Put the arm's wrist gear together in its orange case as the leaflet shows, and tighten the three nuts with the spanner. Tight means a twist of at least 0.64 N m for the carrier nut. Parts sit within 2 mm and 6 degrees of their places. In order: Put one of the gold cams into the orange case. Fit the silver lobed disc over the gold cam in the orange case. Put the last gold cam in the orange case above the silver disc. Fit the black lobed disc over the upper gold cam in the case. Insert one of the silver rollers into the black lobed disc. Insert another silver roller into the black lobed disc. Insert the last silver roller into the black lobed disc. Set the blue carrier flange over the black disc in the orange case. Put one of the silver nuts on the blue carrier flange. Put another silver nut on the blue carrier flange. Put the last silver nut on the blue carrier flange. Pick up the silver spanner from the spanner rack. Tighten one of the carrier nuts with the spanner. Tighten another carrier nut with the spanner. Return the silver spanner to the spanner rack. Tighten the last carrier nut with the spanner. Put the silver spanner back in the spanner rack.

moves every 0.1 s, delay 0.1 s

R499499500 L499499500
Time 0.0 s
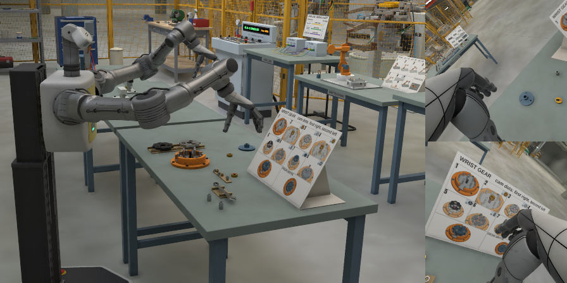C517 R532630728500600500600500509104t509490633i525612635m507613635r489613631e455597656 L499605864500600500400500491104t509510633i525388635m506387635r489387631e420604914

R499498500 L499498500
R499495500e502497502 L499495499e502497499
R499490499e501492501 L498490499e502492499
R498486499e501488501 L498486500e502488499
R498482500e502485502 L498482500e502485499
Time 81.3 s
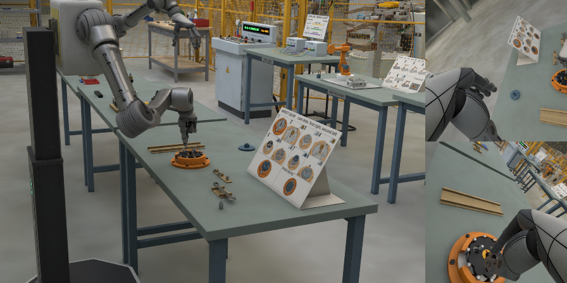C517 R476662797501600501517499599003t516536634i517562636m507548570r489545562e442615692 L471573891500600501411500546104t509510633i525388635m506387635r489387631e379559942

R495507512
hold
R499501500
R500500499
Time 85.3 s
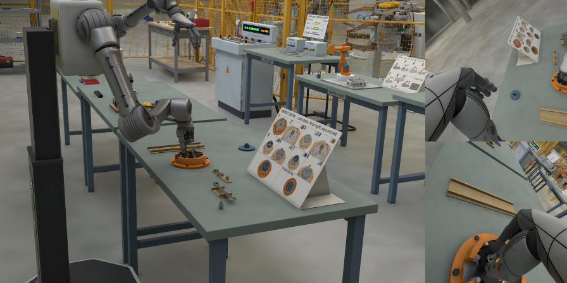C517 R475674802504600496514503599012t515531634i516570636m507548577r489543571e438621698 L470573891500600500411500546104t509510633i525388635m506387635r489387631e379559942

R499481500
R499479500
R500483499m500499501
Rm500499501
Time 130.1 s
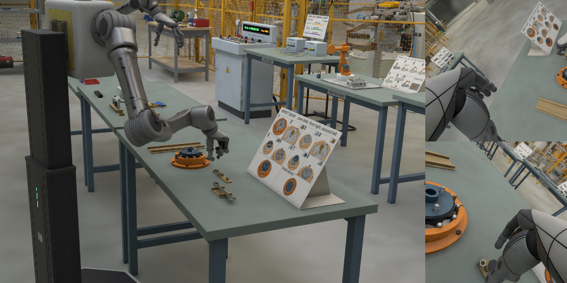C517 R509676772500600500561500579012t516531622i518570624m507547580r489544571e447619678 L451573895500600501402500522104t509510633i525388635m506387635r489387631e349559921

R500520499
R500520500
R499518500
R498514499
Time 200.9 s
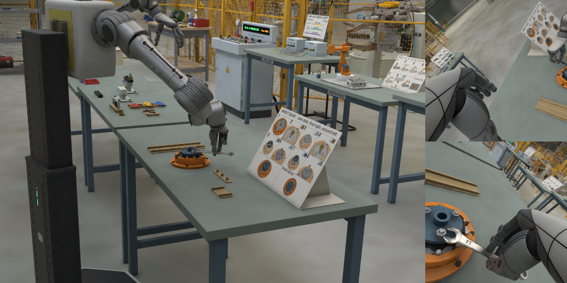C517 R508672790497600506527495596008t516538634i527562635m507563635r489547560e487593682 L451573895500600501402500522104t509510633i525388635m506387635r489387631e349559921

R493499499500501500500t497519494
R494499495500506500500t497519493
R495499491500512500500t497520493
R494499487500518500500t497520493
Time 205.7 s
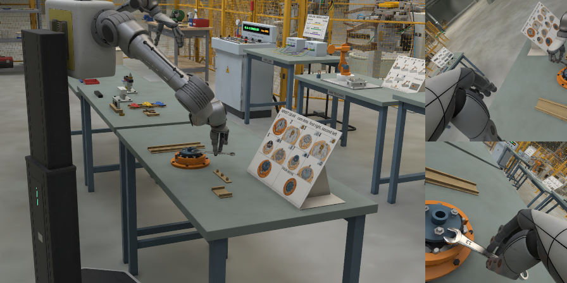C517 R510672790497600506527495596008t516538634i526562636m507563635r489547560e489591683 L450573895500600501402500522104t509510633i525388635m506387635r489387631e349559921

Rt498520493e495507501
Rt498520493e487516500
Rt498520493e483521500
Rt498520493e481523501
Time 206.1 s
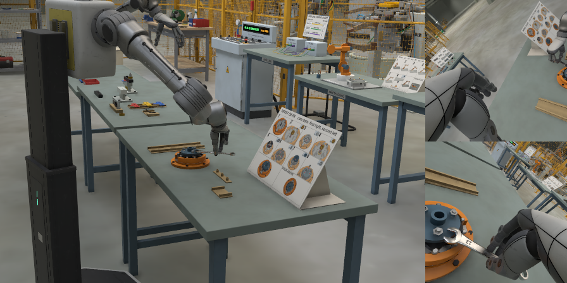C517 R510672790497600506527495596008t516538634i526562636m507563635r489547560e484597682 L451573895500600500402500522104t509510633i525388635m506387635r489387631e349559921

Rt498520493e485518502
Rt498520493
Rt498520493
Rt498520493
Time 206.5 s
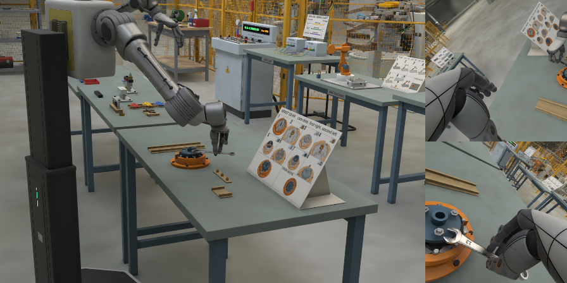C517 R510672790497600506527495596008t516538634i526562636m507563635r489547560e480601682 L450573895500600501402500522104t509510633i525388635m506387635r489387631e349559921

Rt498520493
Rt498520493
R498500500500499501500t498520493
R497500501499497502500t498520493
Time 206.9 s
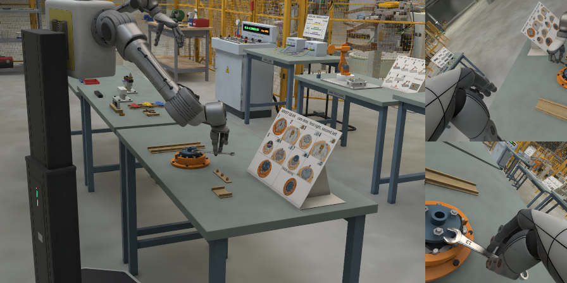C517 R509673791496600506526495596008t516538634i526562636m507563635r489547560e480601682 L450573895500600501402500522104t509510633i525388635m506387635r489387631e349559921

R495499500t498520493
R492499499t498520493
R491499499t498520493
R491499499t498520493
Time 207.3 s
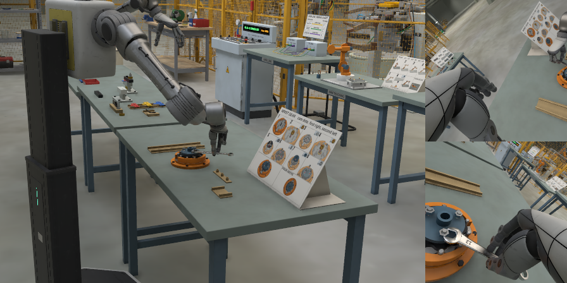C517 R507673791495600505525496597008t516538634i526562636m507563635r489547560e480600682 L451573895500600500402500522104t509510633i525388635m506387635r489387631e349559921

R493499497500504500500t498520493
R495499493500510500500t498520493
R495499487500517500500t498520493
R493499484500522500500t498520493
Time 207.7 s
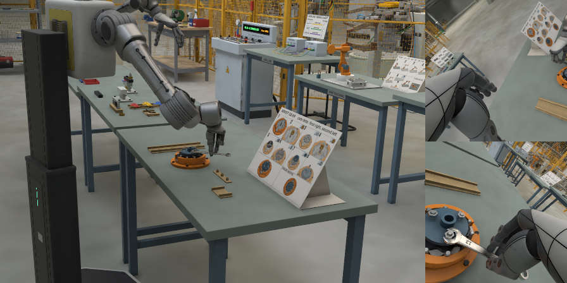C517 R505673788496600505538497592008t516538634i526562636m507563635r489547560e472606679 L451573895500600500402500522104t509510633i525388635m506387635r489387631e349559921

R491500482500525500500t498520493
R488500481500528499500t498520493
R486500482500530499500t498520493
R484499483499531499500t498520493
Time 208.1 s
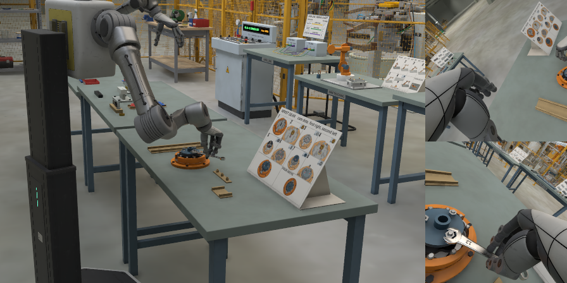C517 R501673780498600508572496570008t516538634i526562636m507563635r489547560e448618678 L450573895500600500402500522104t509510633i525388635m506387635r489387631e349559921

R482500485499530500500t498520493
R480500487499530500500t498520493
R479500489499530499500t498520493
R478500492499530499500t498520493
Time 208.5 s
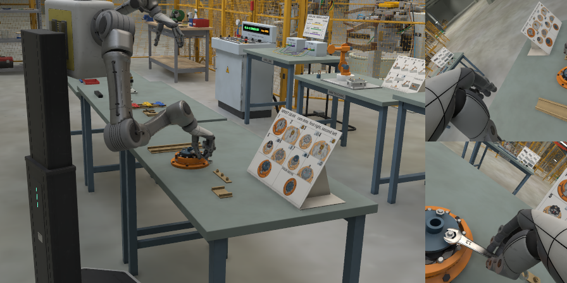C517 R493673774501600507595497532008t516538634i526562636m507563635r489547560e423629687 L451573895500600500402500522104t509510633i525388635m506387635r489387631e349559921

R478500494499530500500t498520493e451515538
R477500496499530500500t498520493e461511537
R476500499499530500500t498520493e479508529
R477500502499530500500t498520493e497507523
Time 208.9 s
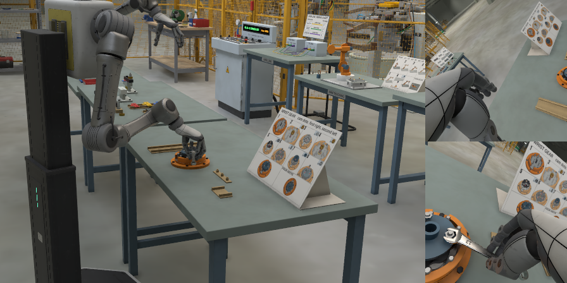C517 R483673772504600506599497488008t516538634i526562636m507563635r489547560e406634701 L450573895500600500402500522104t509510633i525388635m506387635r489387631e349559921

R478500504499530500500t498520493e502507525
R479500506500530500500t498520493e492507536
R480500508500528500500t498520493e482506545
R481499510499526501500t498520493e481504547
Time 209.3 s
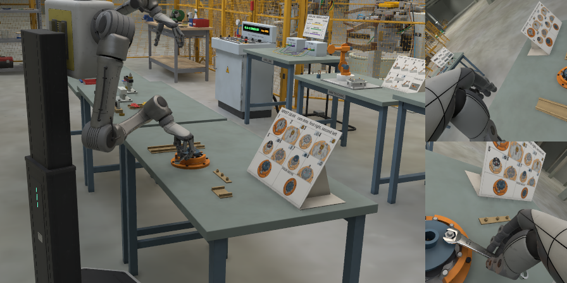C517 R474673775506600503582497443008t516538634i526562636m507563635r489547560e402636714 L450573895500600500402500522104t509510633i525388635m506387635r489387631e349559921

R484500510499523501500t498520493e492502539
R489500508499518500500t498520493e503502526
R494500502500510500500t498520493e506502510
R496500495500502501500t498520493
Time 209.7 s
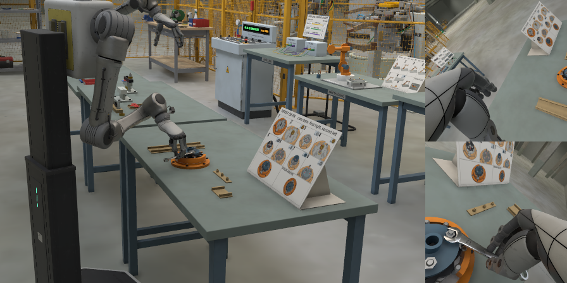C517 R470673778507600501568496426008t516538634i526562636m507563635r489547560e400637724 L450573895500600500402500522104t509510633i525388635m506387635r489387631e349559921

R496499490500498501500t498520493
R494498487t498520493
R500496485500492500500t498520493
R510492484500482500500t498520493
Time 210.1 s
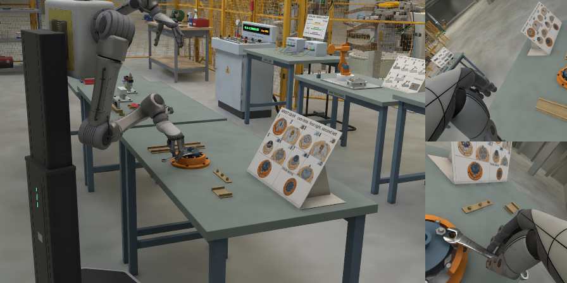C517 R469672773506600502572497430008t516538634i526562636m507563635r489547560e399636718 L450573895500600500402500522104t509510633i525388635m506387635r489387631e349559921

R522493483500472500500t498520493e527496450
R531498484501465500500t498520493e533492443
R536499488501461500500t498520493
R538499494501459500500t498520493
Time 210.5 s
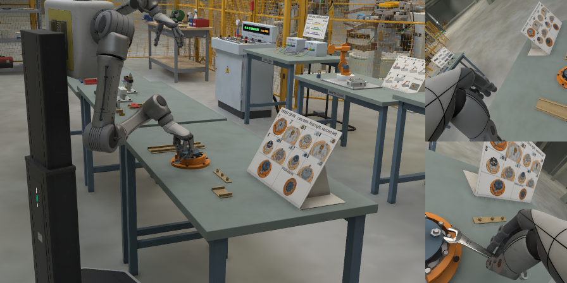C517 R481671767504600504596497472008t516538634i526562636m507563635r489547560e412633695 L451573895500600500402500522104t509510633i525388635m506387635r489387631e349559921

R538498500501459500500t498520493
R538497506501459499500t498520493e566469455
R536498512501459500500t498520493e572464463
R534499517502460500500t498520493e573462475
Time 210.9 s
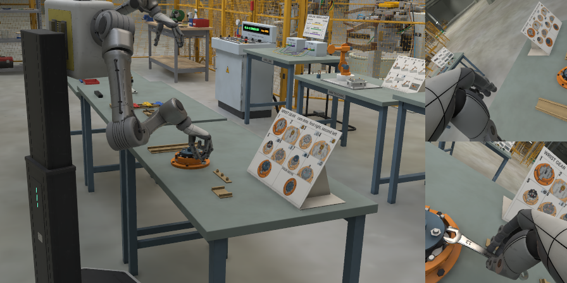C517 R496671770501600505594497533008t516538634i526562636m507563635r489547560e440620677 L450573895500600501402500522104t509510633i525388635m506387635r489387631e349559921

R531498522502460500500t498520493e574460486
R527498527502459500500t498520493
R522499529502461501500t498520493
R517500529501464501500t498520493
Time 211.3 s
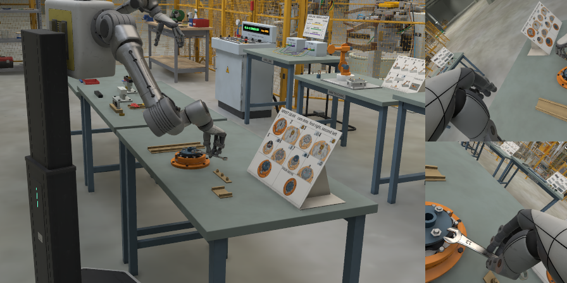C517 R508672781498600505559497580008t516538634i526562636m507563635r489547560e471604675 L451573895500600501402500522104t509510633i525388635m506387635r489387631e349559921

R510501525501470501500t498520493
R502501521501476501500t498520493
R498500513501485500500t498520493
Rt498520493
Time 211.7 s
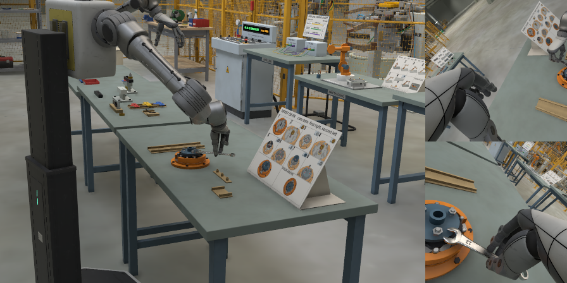C517 R510673790496600504527497596008t516538634i526562636m507563635r489547560e488593683 L451573895500600501402500522104t509510633i525388635m506387635r489387631e349559921

R499499500501499501500t498520493
Rt498520493
Rt498520493
Rt498520493
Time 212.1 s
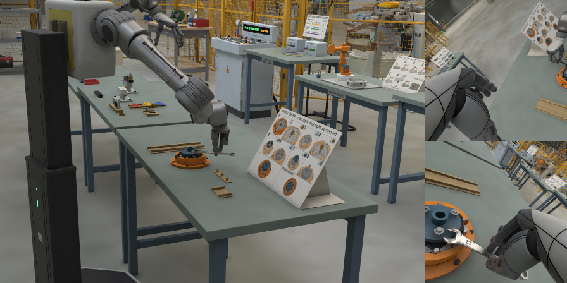C517 R510673790495600505526497596008t516538634i526562636m507563635r489547560e489592683 L450573895500600501402500522104t509510633i525388635m506387635r489387631e349559921

R498499500t498520493
R496499500501499500500t498520493
R493499500t498520493
R491498499t498520493
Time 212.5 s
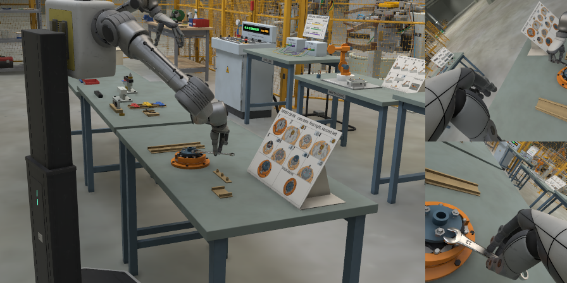C517 R509673791495600506526496597008t516538634i526562636m507563635r489547560e488592683 L451573895500600501402500522104t509510633i525388635m506387635r489387631e349559921

R491498499t498520493
R492499499t498520493
R494500497500504500500t498520493
R495500492500511500500t498520493
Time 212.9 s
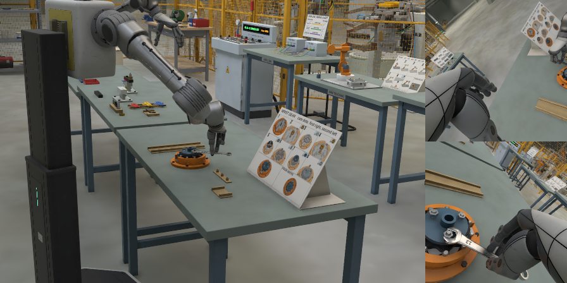C517 R506673790495600506528496596008t516538634i526562636m507563635r489547560e485594681 L451573895500600500402500522104t509510633i525388635m506387635r489387631e349559921

R494499487500517500500t498520493
R492499484500522500500t498520493
R490500482500526500500t498520493
R488501482500528500500t498520493
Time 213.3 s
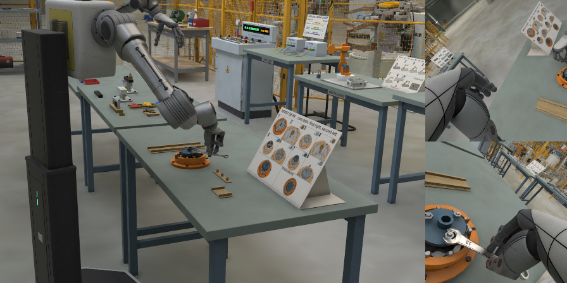C517 R503672784496600507556496583008t516538634i526562636m507563635r489547560e469605675 L451573895500600500402500522104t509510633i525388635m506387635r489387631e349559921

R485500482500530499500t498520493e447533499
R483499483499531499500t498520493e445533505
R482499485499530499500t498520493e445532512
R480500487499530500500t498520493e446530518
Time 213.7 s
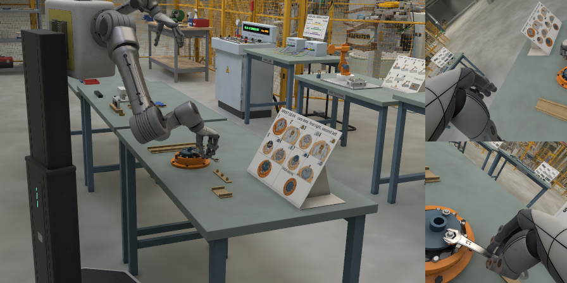C517 R497672777500600508586496551008t516538634i526562636m507563635r489547560e446618676 L451573895500600500402500522104t509510633i525388635m506387635r489387631e349559921

R479501490500530500500t498520493e448528524
R478501492499530499500t498520493e449526529
R477500494499530499500t498520493e452523534
R476500497499531500500t498520493e455520539
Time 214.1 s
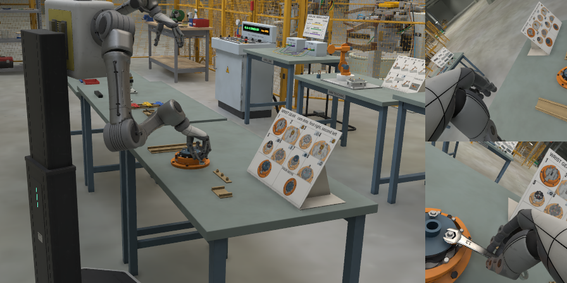C517 R488673773503600507600496509008t516538634i526562636m507563635r489547560e423629687 L450573895500600500402500522104t509510633i525388635m506387635r489387631e349559921

R476500500499531500500t498520493e459517543
R476500502499530500500t498520493e468514543
R477500505499530500500t498520493e482511539
R478501507500530500500t498520493e484510543
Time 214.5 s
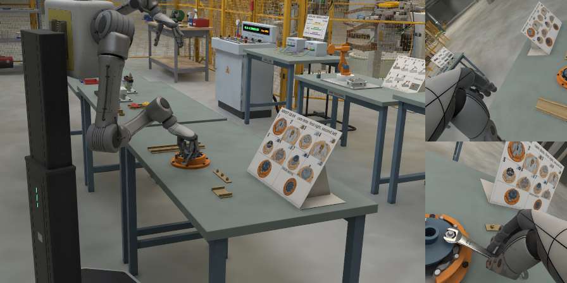C517 R479673773506600505593496464008t516538634i526562636m507563635r489547560e409635703 L450573895500600500402500522104t509510633i525388635m506387635r489387631e349559921

R480501509500529500500t498520493e480508547
R482499511499527501500t498520493e480505548
R485499510499522501500t498520493e486502542
R488500509500518500500t498520493e495501531
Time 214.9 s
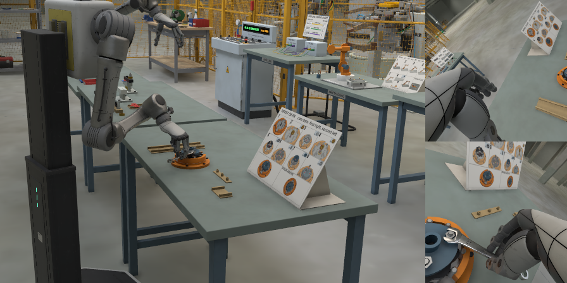C517 R470673778507600502570496429008t516538634i526562636m507563635r489547560e401637721 L450573895500600500402500522104t509510633i525388635m506387635r489387631e349559921

R493500502500510500500t498520493e501501514
R496500495t498520493e501500498
R496499489500498501500t498520493e498499491
R495498487t498520493e496499489
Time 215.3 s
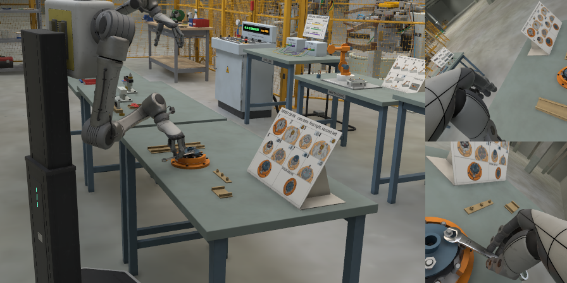C517 R469673777507600502567497426008t516538634i526562636m507563635r489547560e400637722 L451573895500600500402500522104t509510633i525388635m506387635r489387631e349559921

R500495485500492500500t498520493
R510492484500482500500t498520493
R521494482500472500500t498520493
R530497483500465500500t498520493e538490439
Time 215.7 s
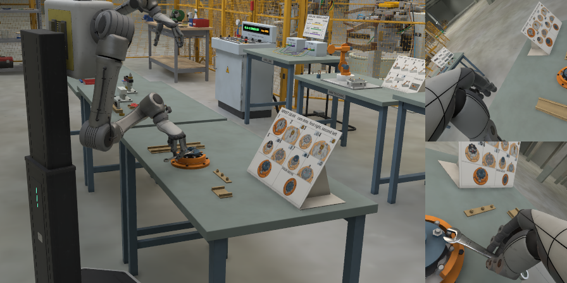C517 R472671770506600503583496444008t516538634i526562636m507563635r489547560e404635708 L450573895500600500402500522104t509510633i525388635m506387635r489387631e349559921

R536499487501461500500t498520493e550484436
R539499493501459500500t498520493e556477439
R539498499501459499500t498520493e560472447
R538497506501459499500t498520493e565467455
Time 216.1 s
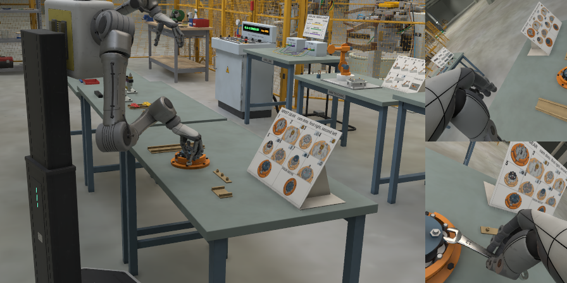C517 R488671767503600505600497501008t516538634i526562636m507563635r489547560e428626683 L451573895500600501402500522104t509510633i525388635m506387635r489387631e349559921

R536498511501459500500t498520493e569463465
R534498516501459500500t498520493e571460476
R532498522502459500500t498520493e572458488
R528498527502459501500t498520493e573457500
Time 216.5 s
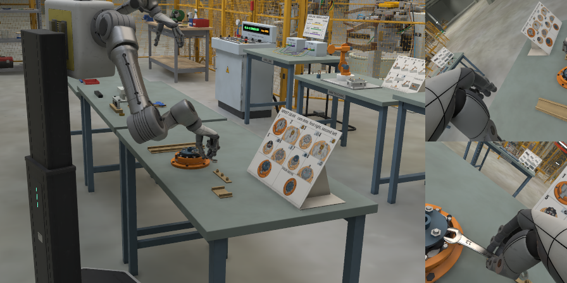C517 R503671775500600506581497558008t516538634i526562636m507563635r489547560e458610672 L451573895500600501402500522104t509510633i525388635m506387635r489387631e349559921

R523499528501461501500t498520493e570458511
R517500529501464501500t498520493e565459519
R510500525502470501500t498520493e553465523
R503501521502476500500t498520493e540473523
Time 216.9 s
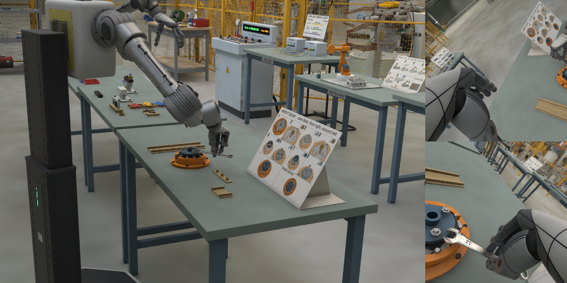C517 R510672787496600505540497591008t516538634i526562636m507563635r489547560e484594679 L451573895500600501402500522104t509510633i525388635m506387635r489387631e349559921

R499500513501485500500t498520493e525484517
R499499504t498520493e512493509
R498499500t498520493
Rt498520493
